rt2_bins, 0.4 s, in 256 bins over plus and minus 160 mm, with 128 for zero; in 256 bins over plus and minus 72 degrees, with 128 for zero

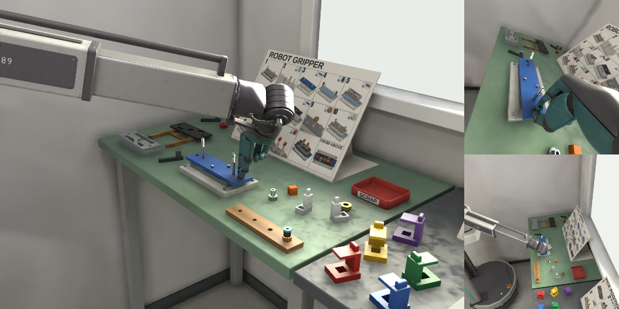R 593 -378 59, -15 17 -97, 77 64 0, 1, tips 15 34 122, 16 64 123, 6 36 86, -8 31 78, -18 32 70. Base. Camera -281 -968 529, 76 53 -38, 58 -82 0

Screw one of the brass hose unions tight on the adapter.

0 127 128 127 128 128 58 255 131 147 121 132 108 123 128 126 124 128 127 125 130 127 123 128 128 128
